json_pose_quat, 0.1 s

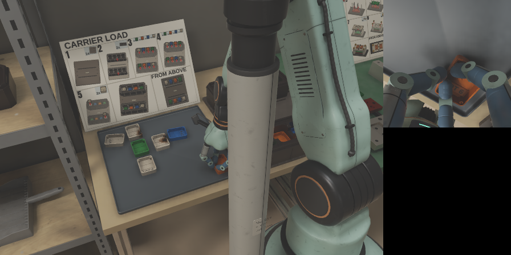R 300 83 23, 0 14 -99, 1 -99 -14, 8, tips 0 -9 146, 13 5 147, -13 5 147. Base. Camera -282 371 744, 70 -26 -67, -37 -93 -2
{"arm": {"position": [0.300, 0.083, 0.023], "rotation": [0.073, -0.997, -0.006, 0.001], "gripper": 0.008, "thumb": [0.000, -0.009, 0.146], "index": [0.013, 0.005, 0.147], "middle": [-0.013, 0.005, 0.147]}, "base": [0.000, 0.000, 0.000]}

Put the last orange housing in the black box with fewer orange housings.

{"arm": {"position": [0.300, 0.083, 0.022], "rotation": [0.073, -0.997, -0.007, 0.001], "gripper": 0.019, "thumb": [0.000, 0.012, 0.132], "index": [-0.018, -0.010, 0.124], "middle": [0.018, -0.010, 0.124]}}
